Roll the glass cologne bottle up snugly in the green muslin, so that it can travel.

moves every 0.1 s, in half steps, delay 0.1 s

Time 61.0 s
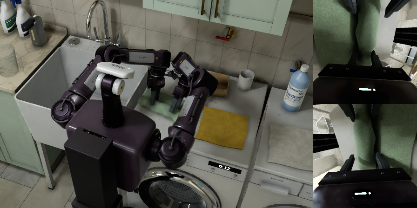C545 R531833576465585461539551577066e554746529 L508835588489585449462449423036e459747571

R496498490514500491500
R496498490521500489500
R495502492526500486500
R494506494528500485500e552492455
R495506496531500485500e544492458
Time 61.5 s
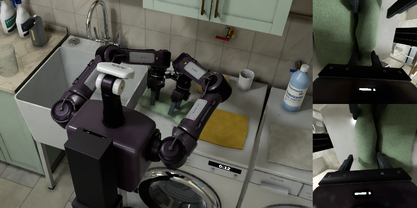C545 R531833575473593476543533584074e566745521 L508835588489585449462449423036e459747571

R496506498531500485500
R496508498531500485500
R494510499531500485500 L497498499
R496508498531500485500 L497496499
R495506496526500486500 L496494498
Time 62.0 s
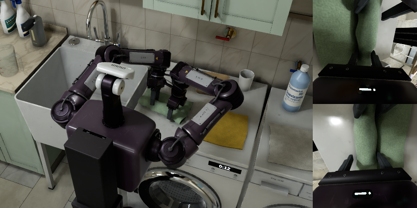C545 R530836574488599508545498589074e577744510 L508834589489585449462449423036e459747570

R494506494523500488500 L495494496
R495504492516500492500 L494496494
R494502490510500496500 L494498490
R493500488505500497500e501494494 L493498488
R491500486 L493498488
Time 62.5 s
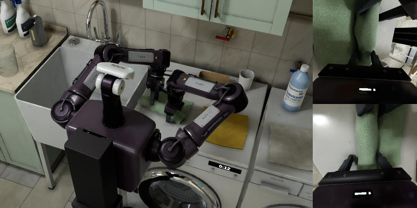C545 R529837572495598521545483588074e580743507 L507834587489585449462449423036e458746571

R491500486 L492500491
R493500488 L493502493
R495500492 L496502493
L497502495
R496500498
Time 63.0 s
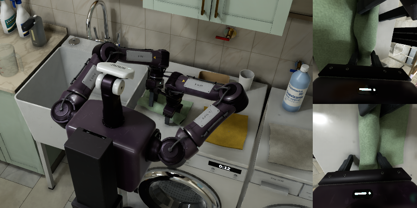C545 R528837570495597522545483588074e580742506 L506834585489585449462449423036e456746572

hold
hold
hold
R501498509500500500492
R506498517
R506498517
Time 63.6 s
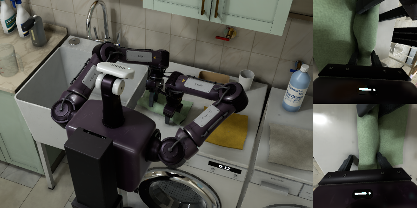C545 R529837572495598522545483588074e579743507 L506834585489585449462449423036e456746572

R503498512
R500498504500500500492
hold
R497500499500500500492
hold
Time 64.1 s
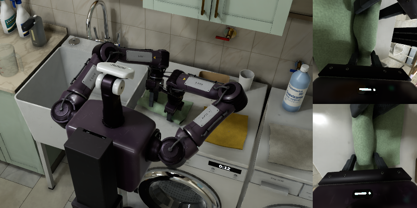C545 R529837573495598521545483588052e579743507 L506834585489585449462449423036e456746572

R497498499500500500492
hold
R497498499502500499492
hold
R497500499500500500492
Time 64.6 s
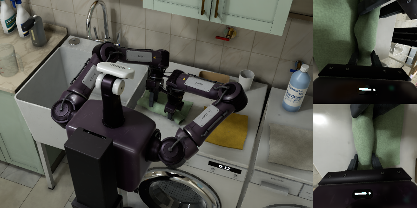C545 R529837573495597522545483588038e579743507 L506834586489585449462449423036e455746572

hold
L496500498499500498516
hold
hold
hold
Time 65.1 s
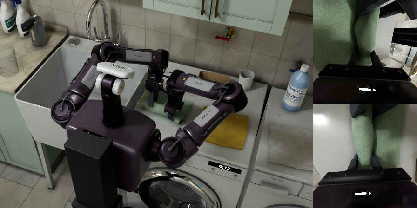C545 R529837574495598522545483588037e579743507 L506835585490585448462449423042e455746573

hold
hold
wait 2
L499496498500500500522
L500492500
R499498498 L499490506
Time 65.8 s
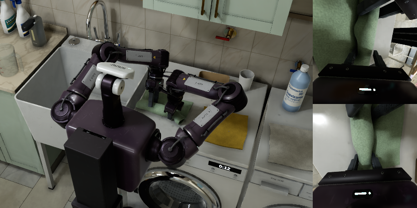C545 R529837573495598522545483588037e579743507 L506834585490585448462449423052e455746572

L497488507
L498488504503500498500
L498492501510500496500
L494496499516500492500
L492498495525500487500
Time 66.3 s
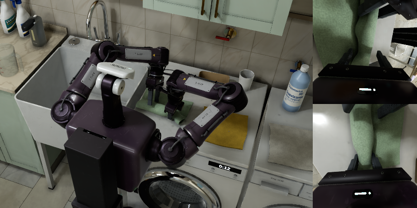C545 R530837573495598522545483588037e579743507 L507832587492589454460455420074e451743573

L494500494529500486500e426484521
L496502493531500485500
L497504495531500485500
L498506497530500484500
L498510497530502484500
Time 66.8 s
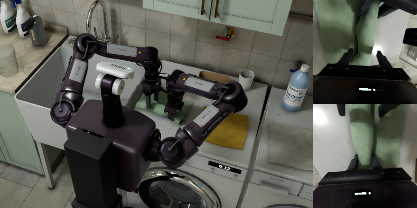C545 R529837573495598522545483588037e579743507 L506833586506598482456486411074e432740578

L497510499531500485500
L499510498529500486500
L499510498526500486500
L500508500520500487500
L500506500514500491500
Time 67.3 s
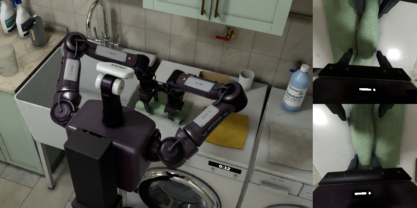C545 R529837573495598522545483588037e579743507 L506835586519598507456515411074e423740578

hold
L497502499503500501500
hold
hold
L497502495500500500492
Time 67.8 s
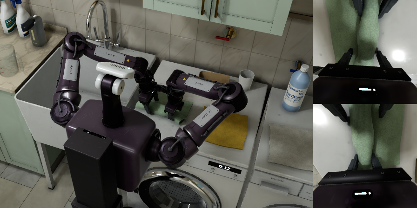C545 R529837573495598521545483588037e579743507 L507836586520597510456518412074e423740578

L496506493
hold
hold
L497498499499500498492
hold
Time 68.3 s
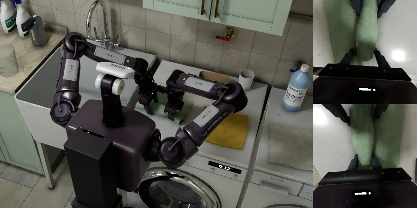C545 R529837573495598522545483588037e579743507 L506837585520597510456518412058e423741579

L497500499500500500492
hold
L497500499500500500492
hold
L497498499500500500492
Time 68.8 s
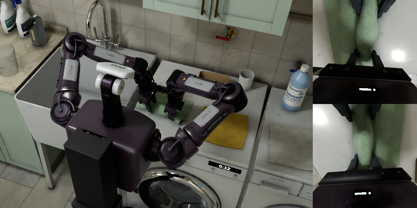C545 R529837573495598521545483588037e579743507 L506837585520598510456518412042e423741579

hold
L499500498500500500492
Le507494496
hold
hold
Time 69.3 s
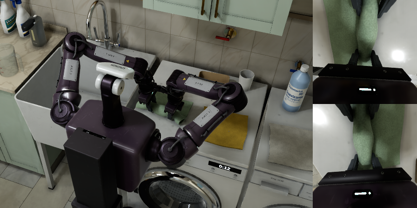C545 R529837573495598521545483588037e579743507 L506837585520598510456518412035e423740578

R497494499498500501500 L496496498498500501492
R497490499496500500500 L496492498497500502500
R499486498490500504500 L497488499490502504500
R497484499485500507500 L497484499485502507500
R498484501482500509500 L497484499480500510500
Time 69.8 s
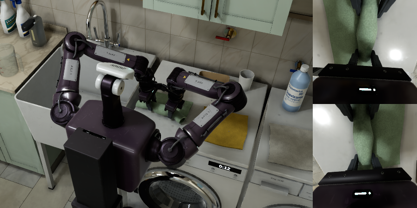C545 R529835573492599514545491589037e578743508 L506834585517599503456510411035e424739578

R500486500479500511500e485494514 L499486498477500512500
R500488500475500513500 L499490498474500512500
R498490501472500513500 L497492499472500513500
R497494499471502514500 L497496499471500514500
R497496499471502514500 L497496499472500515500
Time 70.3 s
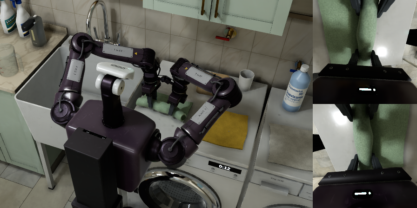C545 R530832574481598493544515588037e574742512 L506832585506598481456485411035e430740578

R497498499471500514500 L496498498472500515500
R498498497472500513500 L496498498472500513500
R496500498474502514500 L496500498474500512500
R496500498475502513500e448502537 L496502498475500513500
R498502497479500508500 L496502498479500511500
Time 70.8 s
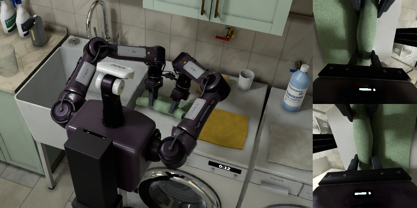C545 R529832574468589468541544580037e565745522 L506832585493590456460457419035e446743575

R499500498484500508500 L498502497484500508500e555508475
R496502498487500506500 L496502498489500505500
R496502498490500504500 L496502498492500503500
R496502498 L496502498495500503500
L497500499498500501500
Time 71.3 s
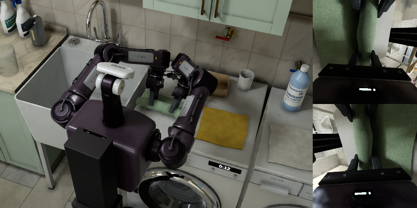C545 R529832574463582457538556574037e553746529 L506833585488582445463444425035e459746570

L498500497
hold
hold
hold
R497500499 L497502499
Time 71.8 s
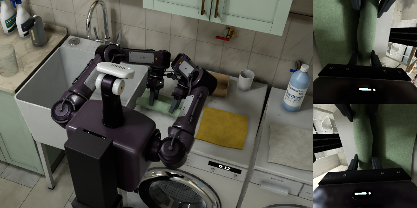C545 R530833573463582457538556574037e553746529 L506833585488582445463444425035e459746570

R498502501 L499504503e506504498
R499506503502500499500 L500506504502500499500e504504500
R498506504504500500500 L500506504503500498500
R499506503504500500500 L499506503505500497500
R499504503503500498500 L499504503
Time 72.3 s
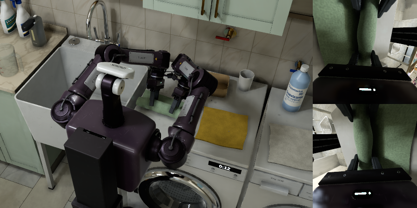C545 R530834575463583459538554575037e554747529 L507834586488584446462446425035e458746571

R498502501503500498500 L498502501503498498500
L498502501
R497500499502500499500 L497500499502500499500
hold
hold
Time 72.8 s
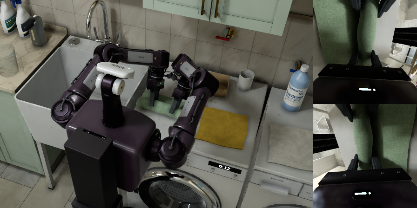C545 R530835575464584460539552576037e555747529 L507835587489585448462448424035e457746571

hold
R498498497500500500519 L499498498500500500521
hold
hold
hold
hold
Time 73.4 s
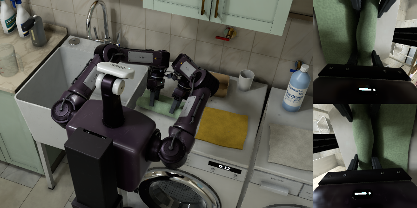C545 R530835575464584460539552576050e555747529 L507835587489585448462448424054e458746571

hold
hold
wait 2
R497500499
R497498499 L494500499
R497496499 L494498499
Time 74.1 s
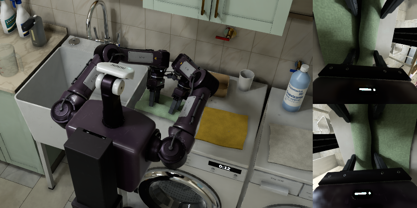C545 R530834575464584460539552576056e555747529 L507835587489585448462448424055e458746571

R497494499 L497496499
hold
L496498498
hold
R497498499 L496498498
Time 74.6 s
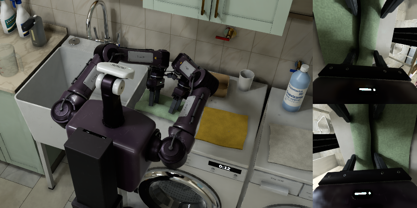C545 R530834575464584460539552576056e555746529 L507834587489585448462448424056e458746571

hold
hold
R499498498500500500518 L496498498500500500518
L496496498
R498498497503500498500 L496494498503500498500
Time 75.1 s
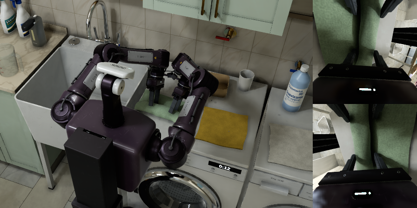C545 R531833575464584460539553576056e555746529 L507834587489585448462448424056e457746571

R496496493507500496500 L495494496507500496500
R495498489515500493500 L491498494515500493500
R494500487521500489500 L490500492521500489500
R493502488526500486500 L494502490526500486500
R492504491528500485500 L494504490529500486500
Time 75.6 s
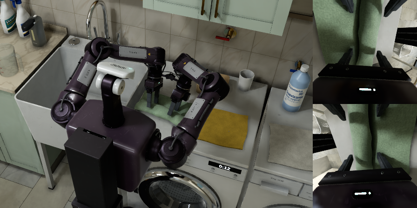C545 R530834573472592474542537583074e567745520 L506834586496592462458464417074e443742576

R496508493531500485500 L495506492531500485500
R497510495531500485500e535492462 L497510495531500485500
R496510498531500485500 L498512497530500484500
R496510498530500484500 L496510498530500484500
R495508496528500485500 L495510496528500485500e468492499
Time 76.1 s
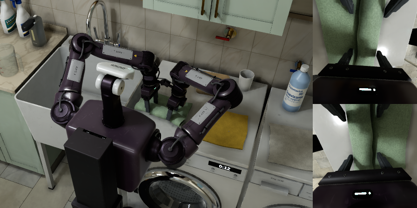C545 R529836572484599499545508589074e575743512 L505836584509599487456492411074e430741578

R495508492526500488500 L495510492526500486500
R493506488521498492500 L494508487521500489500
R490504485515500493500 L493504485515500493500
R490502485508500495500 L490500485
R490500485 L487500482
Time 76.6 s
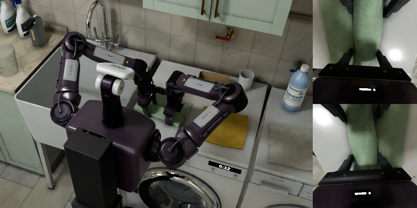C545 R528838569493598518545487588074e579743506 L504838582518598507456514411074e423740578

R492498484 L488500484
R492498484 L490500485
R491500486 L491498486
R493500488 L493498488
R495500492
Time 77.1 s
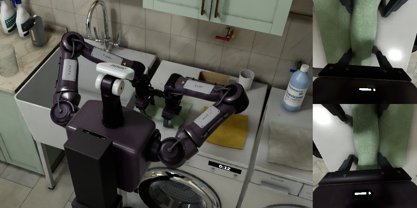C545 R526838565494598519545486588074e580743505 L502838577518598507456514411074e421739578

R496500493 L495500496
hold
hold
R497498499
hold
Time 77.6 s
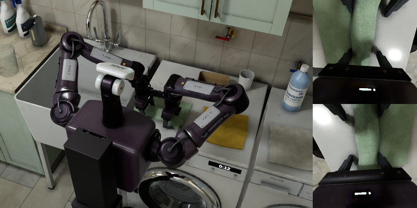C545 R526838565494598519545486588074e580743505 L502838577518598506456514411074e421739578

hold
hold
R502496511502500499492 L504496510502500499492
R507492522e495492503 L509494518503500498500
R508492521502500499500 L509494518
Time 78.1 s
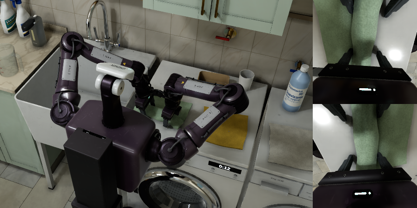C545 R527837567494598519545485588072e580742505 L503837579519598508456515412074e421739578

R504494514 L505494511502500499500
R500496504500500500492 L500496504
R498498501 L498498501500500500492
R497498499502500499492 L497500499500500500500
L497500499500500500492
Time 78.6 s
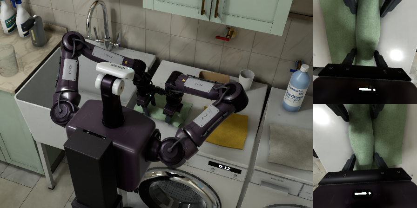C545 R528836569494598520545484588050e579741506 L504837581519598508456516412058e422739578

R497500499500500500492
L497498499502500499492
R497500499500500500492
L497500499500500500492
R497498499500500500492
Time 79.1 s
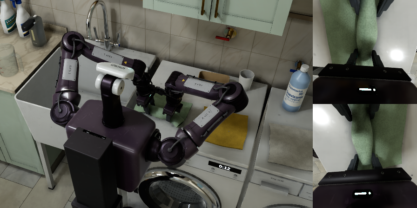C545 R528836569494598520545484588038e579742506 L504837581519598508456516412036e422739578

L497500499500500500492
R498500501500500500492
hold
hold
R497498499495500503500 L499500498494500502492
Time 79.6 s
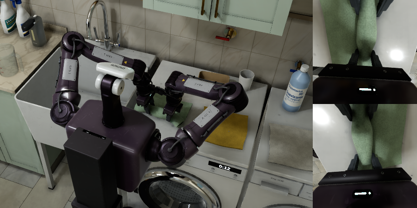C545 R528836569494598520544485588037e579742506 L504837581519598508456516412035e422739578

R496498498489502505500 L499498498487500506500
R497498499482502509500 L499498498482500509500
R497498499479500511500 L498498497479500511500
R498498497477500512500 L498498497476500510500e528502499
R496498498475500513500 L496496498476500510500
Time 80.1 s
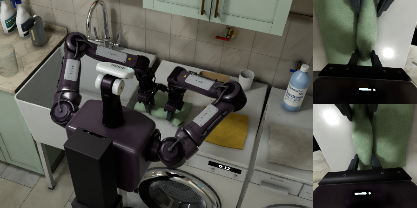C545 R528836569486599503545504589037e578743509 L504836581511599491456497411035e426740578

R496498498474500512500 L496496498477500512500
R496496498476500510500 L496498498475500513500
R499496498476500510500 L497496499474500512500
R499498498475500513500 L496496498476500510500
R498498497475500513500 L496498498477500512500
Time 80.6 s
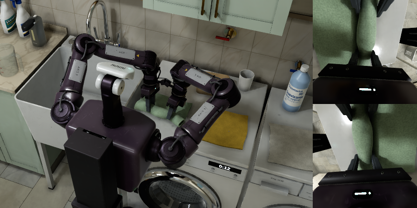C545 R527836569474594480543530585037e573745516 L504835581500595468457471414035e435742578

R498496497476502510500 L496498498475500513500
R498496497476502510500 L496496498475500513500
R498498497474500512500e452502537 L496496498477500512500
R498498497474500512500 L496498498477500512500
R496496498476500510500 L495498496477500512500
